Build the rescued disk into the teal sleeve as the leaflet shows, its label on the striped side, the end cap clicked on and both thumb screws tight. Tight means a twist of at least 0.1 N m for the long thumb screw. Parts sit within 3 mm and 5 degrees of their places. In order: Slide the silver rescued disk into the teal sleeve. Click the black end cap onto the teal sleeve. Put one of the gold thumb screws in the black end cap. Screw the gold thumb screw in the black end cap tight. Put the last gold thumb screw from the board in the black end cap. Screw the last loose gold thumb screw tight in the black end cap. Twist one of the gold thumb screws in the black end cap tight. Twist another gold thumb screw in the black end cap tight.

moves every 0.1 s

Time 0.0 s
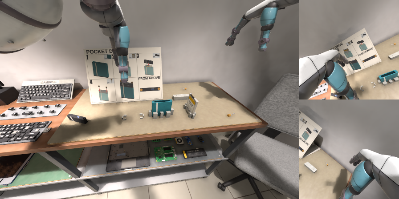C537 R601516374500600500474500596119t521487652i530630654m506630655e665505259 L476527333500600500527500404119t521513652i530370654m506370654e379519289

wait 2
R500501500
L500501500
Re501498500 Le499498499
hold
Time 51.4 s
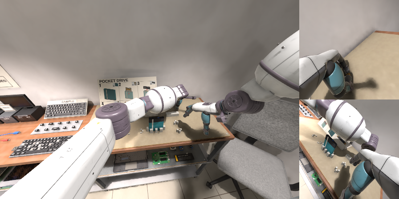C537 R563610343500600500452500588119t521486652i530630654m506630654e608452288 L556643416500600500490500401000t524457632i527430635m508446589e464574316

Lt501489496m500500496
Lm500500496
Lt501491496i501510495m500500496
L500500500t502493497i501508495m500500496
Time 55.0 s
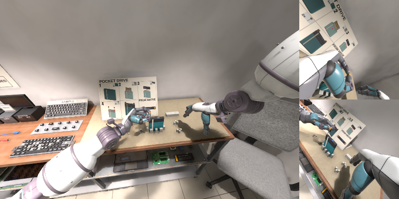C537 R563610343500600500452500588119t521486652i530630654m506630654e608452288 L500603354599495512511487401000t525457633i527430635m509445578e371622240

hold
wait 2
L500500500500500499500
L500500500501500498500
hold
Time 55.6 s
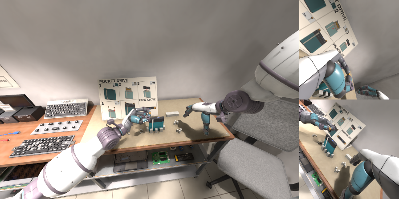C537 R563610343500600500452500588119t521486652i530630654m506630654e608452288 L500603354599493512511488401000t525457633i527430635m509445578e372622240

L500501500
L500501500
L500503500
L500503500
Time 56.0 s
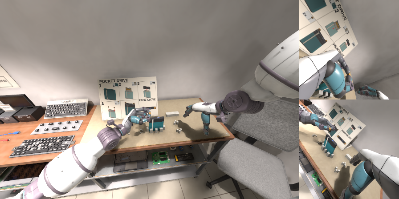C537 R563610343500600500452500588119t521486652i530630654m506630654e608452288 L500603354599493512511488401000t525457633i527430635m509445578e372622239

L500503500
L500502500
L500503500
L500504500
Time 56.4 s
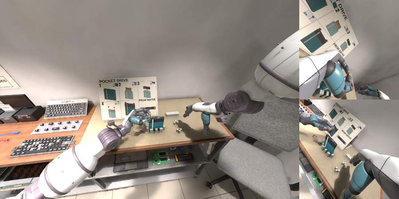C537 R563610343500600500452500588119t521486652i530630654m506630654e608452288 L500604354599493512511488401000t524457633i527430635m509445578e372623239

L500505500
L500505500
L500506500
L500506501
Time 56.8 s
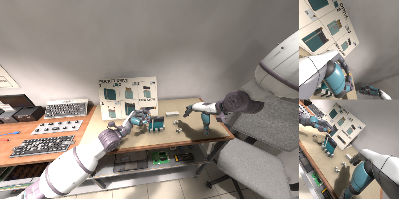C537 R563610343500600500452500588119t521486652i530630654m506630654e608452288 L500607354599493512511488401000t524457633i527430635m509445578e372623239

L500506501
L500505500
L500506499
L500506499
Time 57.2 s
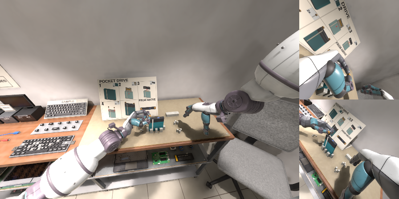C537 R563610343500600500452500588119t521486652i530630654m506630654e608452288 L500609354599493512511488401000t525457633i527430635m509445578e372623239

L501506500
L501505500
L500504500
L500500500
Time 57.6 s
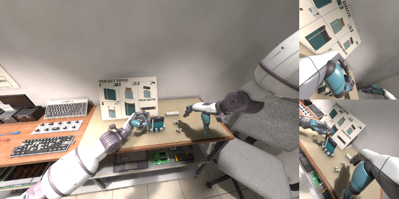C537 R563610343500600500452500588119t521486652i530630654m506630654e608452288 L500611354599493512511488401000t525457633i527430635m509445578e372623238

hold
hold
hold
hold
hold
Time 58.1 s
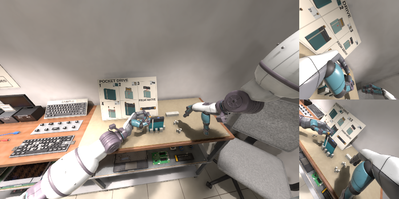C537 R563610343500600500452500588119t521486652i530630654m506630654e608452288 L500611354599493512511488401000t525457633i527430635m509445578e372623238

Lt501497499i501505497
Lt500499500i500502499
Lt500501500i500499500
hold
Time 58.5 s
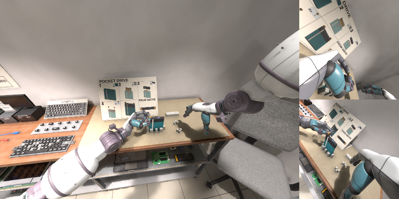C537 R563610343500600500452500588119t521486652i530630654m506630654e608452288 L500611354599493512511488401001t524458633i527430635m509445578e372623238

Lt500501500i500499500
Lt500501500i500499500
Lt500503500i499496500
Lt500507500i499490500m500501504
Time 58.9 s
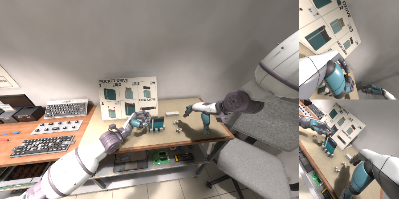C537 R563610343500600500452500588119t521486652i530630654m506630654e608452288 L500611354599493512511488401004t524460633i527426635m509445578e372623238

Lm500501507
Lm500499509
L500500500500500501500t500500501m500500508
L499499500500500505500t500499500m500500507
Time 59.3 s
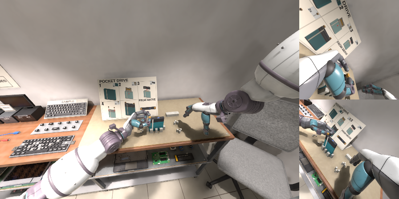C537 R563610343500600500452500588119t521486652i530630654m506630654e608452288 L500611354599494512511488401013t524465634i526419635m509445589e372623238

L499498500499499511500
L499497500498497520500
L501498499497495528500m500500501e500495512
L500496499496493533500
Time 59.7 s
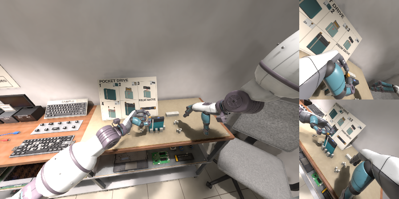C537 R563610343500600500452500588119t521486652i530630654m506630654e608452288 L500611354597518515517489402012t524464633i526419635m509445592e372622241

L500496499495490535500
L500496499493489535500e514485545
L502496499491488535500e519479558
L502496500489488535500e527473569
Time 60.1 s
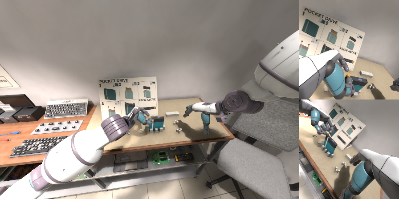C537 R563610343500600500452500588119t521486652i530630654m506630654e608452288 L499611354571566525538493408012t524464633i526419635m509446593e376617256

L503498500487488535500e537470574
L504498500485488535500
L504498500484489533500
L504499500486492527500e542468554
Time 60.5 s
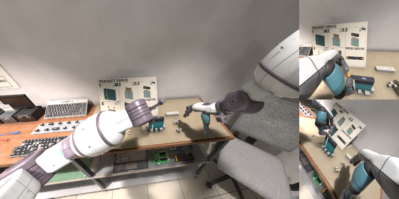C537 R563610343500600500452501588119t521486652i530630654m506630654e608452288 L498612353532593518555497417012t524464633i526419635m509446593e392606283

L503499500489496520500e530474538
L502499501491498515500e520472530
L503500500492499513500e511458531
L502499501492498513500e505437534
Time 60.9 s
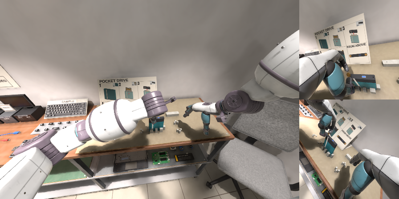C537 R563609343500600500452500588119t521486652i530630654m506630654e608452288 L498612353512599507558499419012t524464633i526419635m509446593e401593297

L501500501492499513500e504432532
L500500502493499510500e506444524
hold
L500498500498500502500
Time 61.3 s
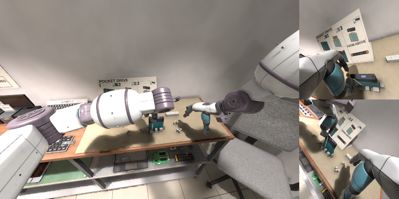C537 R563610343500600500452500588119t521486652i530630654m506630654e608452288 L497612353500600500560500420012t524464633i526419635m509446593e402572306

hold
hold
hold
Le497487502
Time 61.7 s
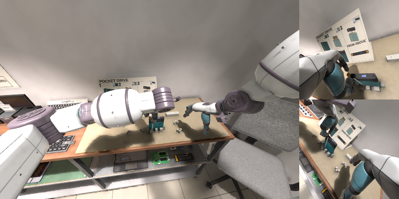C537 R563610343500600500452500588119t521486652i530630654m506630654e608452288 L497612353500600499559500420012t524464633i526419635m509446593e403572307

Le495472505
Le495462506
L500500500e496462506
Le499460506
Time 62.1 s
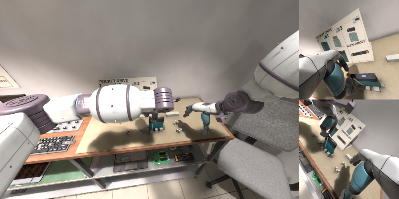C537 R563610343500600500452500588119t521486652i530630654m506630654e608452288 L497612353499600500559500420012t524464633i526419635m509446593e401559309

Le499460505
Le501459504
Le502459503
Le504459502
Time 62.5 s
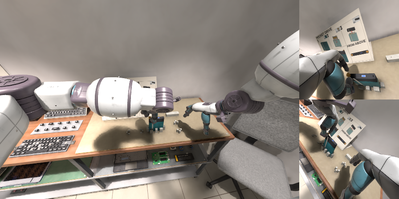C537 R563610343500600500452500588119t521486652i530630654m506630654e608452288 L497612353499600500559500420012t524464633i526419635m509446593e402543311

Le505459501
Le509460501
Le510459500
Le511459499
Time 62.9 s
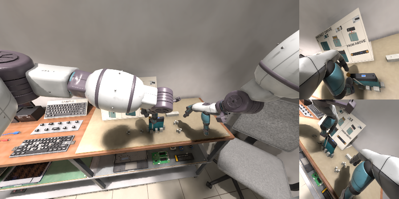C537 R563610343500600499452500588119t521486652i530630654m506630654e608452288 L497612353499600500559500420012t524464633i526419635m509446593e405527311

Le514458498
Le515459497
L500499500e516459496
Re500500499 Le519460495
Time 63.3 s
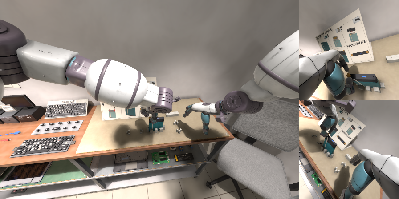C537 R563610344500600500452500588119t521486652i530630654m506630654e608452289 L497613353500600500559500420012t524464633i526419635m509446593e412510310

Lt500499500i500502500e519467496
Lt500496500i500505500e514476496
Li500505500
Lt500497500i501505500
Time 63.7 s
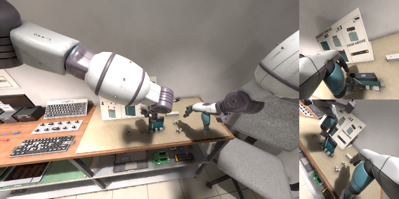C537 R563610343500600499452500588119t521486652i530630654m506630654e608452288 L497612353500600499559500420006t524461633i526424636m509446593e417500309

Lt500498500i501505500
Lt500498500i501505500
Lt500497500i500504500
Lt499500500
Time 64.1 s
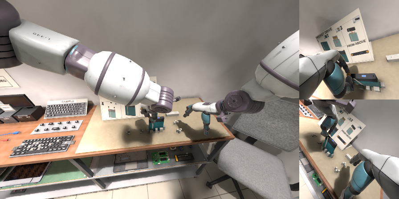C537 R563609343500600500452500588119t521486652i530630654m506630654e608452288 L497612353500600500559500420002t524459633i527428636m509446593e417500309

Lt500498498i500503498m500500499
Lt501495497i501506496m500500496
Lt501492496i501508495
Li501507496m500500496
L500499500500502500500t501492497i501508497m500500496
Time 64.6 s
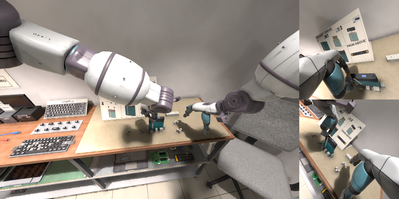C537 R563609343500600500452500588119t521486652i530630654m506630654e608452288 L497612353500600500559500420000t524458632i527430634m509445588e417500309

L500499500500512499500m500500496
L500499501500524499500t501492497m500500496e477494490
L499500501500540499500m500500496e465494484
L500500502500553499500e454494478
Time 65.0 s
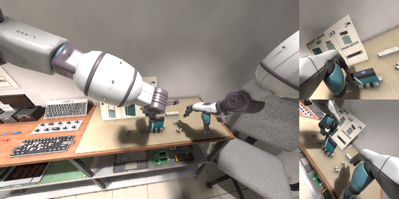C537 R563609343500600500452500588119t521486652i530630654m506630654e608452288 L498612353500600499532499405000t524458632i527431635m509445583e410498306

L500500501500559499500m500500496
L499500501500558499500e457496476
L500499501500550498500
L501499501500542498500e492480486
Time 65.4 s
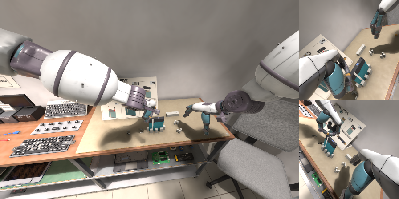C537 R563610343500600500452500588119t521486652i530630654m506630654e609452288 L498612354498600500457499410000t524458633i527430635m509445579e395496297

L502501500499537498500
L502500500499530499500e534457495
L501499501500519499500
L500499501500510499500
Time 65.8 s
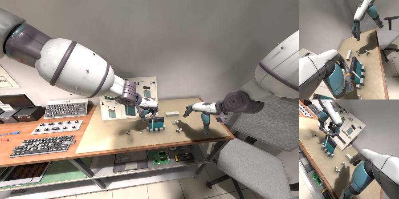C537 R563610343500600500452500588119t521486652i530630654m506630654e608452288 L498612354499600500424499435000t524458632i527431635m509445579e404483295

L500500502500506499500e534475499
L501499503500505499500m500499499e542471498
L501500500500506500500e544472497
L501499499500506500500e530482498
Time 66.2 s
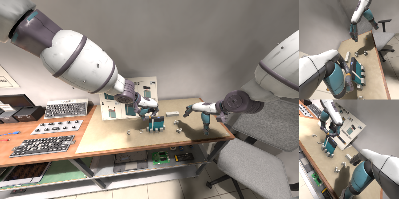C537 R563610343500600500452501588119t521486652i530630654m506630654e608452288 L499612355501600501419501442000t524458632i527430635m509444578e418473294

L500499498499506500500e512494500
L499500500499506500500e501501501
L498501500499506501500
L499500500500506501500e502501501
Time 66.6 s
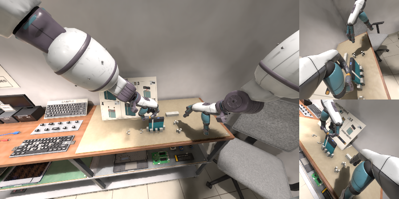C537 R563610343500600500452500588119t521486652i530630654m506630654e608452288 L498612354500600500414500448000t524458632i527431635m509444578e421472294

L501499500500506500500
L501500500500506500500
L500500500500506500500
L500500500500506500500
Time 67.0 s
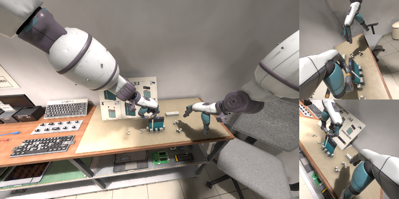C537 R563610343500600500452500588119t521486652i530630654m506630654e608452288 L498612354500600500410500457000t524458633i527430635m509444578e421472295

L500500500500506500500
L500500500500506500500e499503502
L500500500500506500500
L500500500500507500500
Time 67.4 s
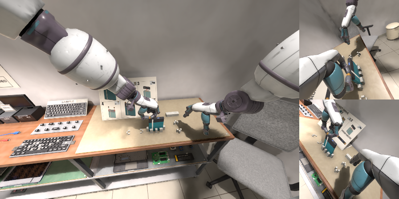C537 R563610343500600500452500588119t521486652i530630654m506630654e608452288 L498612355500600500407500464000t524458633i527430635m509444578e420473296

L500500500499508500500e499504502
L501500500499523500500
L502500500500543500500
L502499500500555500500
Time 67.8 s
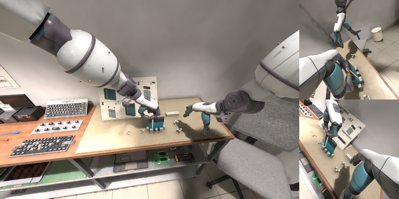C537 R563609343500600500452500588119t521486652i530630654m506630654e608452288 L499612354500600500400500496000t524458633i527430635m509444578e422477299

L502500499499557500500e512534524
L503500498499557500500e498549526
L502500498499559501500e489564527
L500501498500560501500e491574528
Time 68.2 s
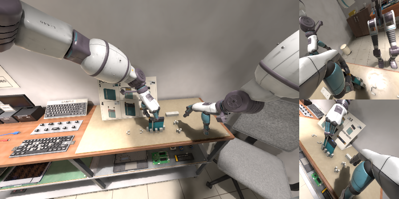C537 R563610343500600500452500588119t521486652i530630654m506630654e608452288 L500612353501600501428500570000t524458632i527431635m509444578e420495308

L499500499500561501500e502574525
L499500499500560502500e520551520
L500500499500560502500
L502501497500561502500t503492497e538510511
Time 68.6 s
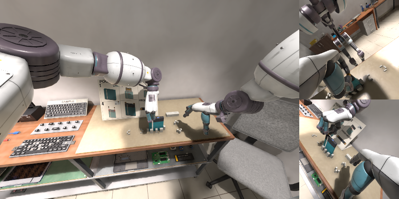C537 R563610343500600499452501588119t521486652i530630654m506630654e608452288 L499612353502600500504500600000t524458632i527431635m509444578e425516316

L501499497500562502500e526510507
L500500497500561502500e515513505
L498500499501561501500e505507502
L499500499501554501500
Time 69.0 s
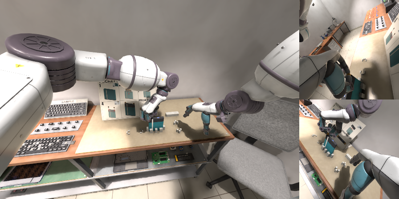C537 R563610343500600500452500588119t521486652i530630654m506630654e608452288 L499612352501600500578499563000t525458633i527431635m509444578e431520318

L499500499501542501500t501492497
L501499499501519501500t501496499i501504498
L501500499501493501500t500501500i500500501
L502500500500467500500i500499500
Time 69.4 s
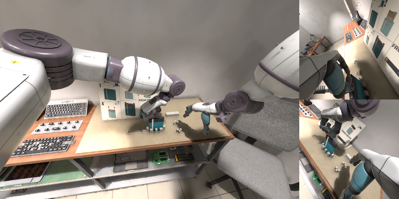C537 R563610343500600500452500588119t521486652i530630654m506630654e608452289 L498612352500600500593500537001t525459633i527430636m509444578e431519318

L502501501500449500500
L502500502499440500500t500501500i500499499
L502500502499437500500t501502500
L501500502499436499500t500505500i499496500e469513495
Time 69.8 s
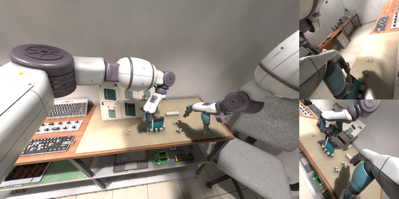C537 R563610343500600500452500588119t521486652i530630654m506630654e608452288 L499612352499600501541500591004t525460633i527428635m509444578e427526318

L501500502500436499500i499496500
L500499503500436499500t500502500
L499499502500436498500t500499500i500497500m500501505
L498499502500436497500t500497500m500501507e440493476
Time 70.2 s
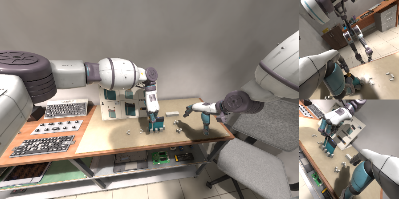C537 R563610343500600500452500588119t521486652i530630654m506630654e608452288 L500612353498600501455498589009t525464633i526424635m509445579e410528313

L498499502500436497500m500500507
L499498501500437498500m500500508
L499499500501439498500m500500507
L499498500501446497500m500500505e477449474
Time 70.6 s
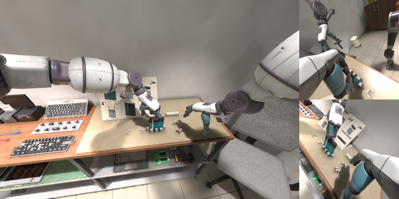C537 R563610343500600500452500588119t521486652i530630654m506630654e609452288 L499613354497600499403497523007t525461633i527422635m509446590e392518303

L499498500501456497500t499500500m500500503
L498499500501470498500
L499499500501485499500
L499500500501495499500
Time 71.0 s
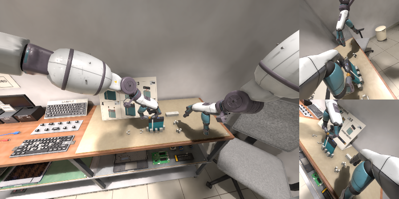C537 R563610343500600500452500588119t521486652i530630654m506630654e608452289 L498612355499600499402499478007t524461633i527422635m509446593e393500298

hold
hold
Lt500499500i500502500
L502499500500502500500t500496500i500505500
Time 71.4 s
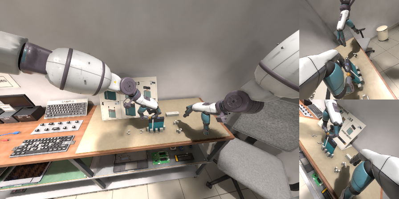C537 R563610343500600500452500588119t521486652i530630654m506630654e608452288 L499612354500600500403500477007t524461633i527422635m509446593e393499297

L502500500500512500500i500505500
L501500500500525500500t500496500i500505500
L500501500500541500500t500500499i500501499
L501501500500552500500t501498499i501502498m500500497
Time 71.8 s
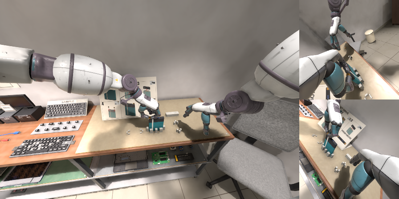C537 R563610343500600500452500588119t521486652i530630654m506630654e608452288 L499612354500600500400500509001t524458633i527428636m509446593e389513301

L503501499499559500500t501494497i501505496m500501496
L504500498499562500500t501493497i501506497m500500496
L504500498499564501500t500492497i501508497m500500496
L503500498500564502500m500500496
